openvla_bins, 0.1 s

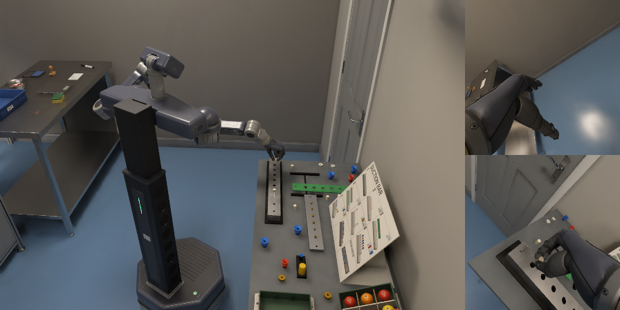R 220 15 1909, 9 81 58, 97 -20 13, 4, tips 15 36 124, 24 52 126, 6 58 125, -10 41 57, -21 41 52. L -453 -352 2225, 2 83 56, 0 56 -83, 96, tips 15 12 123, 21 -106 124, 4 -106 125, -13 -107 122, -28 -104 102. Base. Camera 2023, -2 -83 -56

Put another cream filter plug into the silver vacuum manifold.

128 128 128 128 128 128 0 127 126 128 128 129 128 128 128 128 128 128 128 128 129 127 128 128 128 128 128 128 255 128 128 128 128 128 128 128 128 128 128 128 128 128 128 128 128 128 128
